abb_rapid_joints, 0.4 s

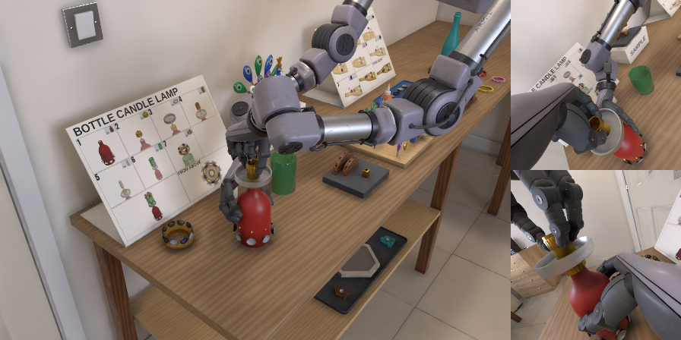R joints 33 -13 35 65 -48 -26, 561 92 90, -22 84 -50, 97 25 0, 73, tips 15 4 125, 25 91 126, 5 93 125, -15 90 122, -37 88 109. L joints 32 3 65 -141 90 101, 560 95 205, 1 0 -100, -18 98 0, 21, tips 16 -29 124, 22 -65 125, 5 -65 124, -12 -41 59, -27 -38 54. Torso joints 548. Base. Camera 851 900 742, -29 -79 -54, -94 35 -1
T_ROB_R: MoveAbsJ [33.3,-12.9,35.4,64.6,-48.5,-26.3], vmax, fine, tool0;
T_ROB_R: g_MoveTo 73.1;
T_ROB_R: Set_thumb [15.2,3.9,125.0];
T_ROB_R: Set_index [24.6,91.5,125.8];
T_ROB_R: Set_middle [5.0,92.6,125.5];
T_ROB_R: Set_ring [-14.6,90.0,121.8];
T_ROB_R: Set_little [-36.6,87.6,109.1];
T_ROB_L: MoveAbsJ [32.0,3.1,65.2,-140.9,90.1,101.0], vmax, fine, tool0;
T_ROB_L: g_MoveTo 20.8;
T_ROB_L: Set_thumb [15.8,-29.3,123.5];
T_ROB_L: Set_index [22.1,-64.9,124.6];
T_ROB_L: Set_middle [5.0,-65.4,124.2];
T_ROB_L: Set_ring [-11.5,-40.8,58.8];
T_ROB_L: Set_little [-27.2,-38.0,53.5];
Set_torso [548.0];
Set_base [0.0,0.0,0.0];

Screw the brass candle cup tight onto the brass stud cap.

T_ROB_R: MoveAbsJ [33.4,-12.8,35.2,64.6,-48.6,-26.2], vmax, fine, tool0;
T_ROB_R: g_MoveTo 58.1;
T_ROB_R: Set_thumb [17.7,32.6,122.7];
T_ROB_R: Set_index [26.5,76.3,125.9];
T_ROB_R: Set_middle [4.0,82.4,124.5];
T_ROB_R: Set_ring [-16.7,85.2,121.9];
T_ROB_R: Set_little [-36.8,87.6,109.1];
T_ROB_L: MoveAbsJ [48.8,0.6,35.9,-147.7,103.6,60.6], vmax, fine, tool0;
T_ROB_L: g_MoveTo 6.0;
T_ROB_L: Set_thumb [15.9,-44.9,119.1];
T_ROB_L: Set_index [21.1,-56.9,122.7];
T_ROB_L: Set_middle [5.0,-58.9,122.3];
T_ROB_L: Set_ring [-11.5,-41.7,56.5];
T_ROB_L: Set_little [-27.2,-38.9,51.5];
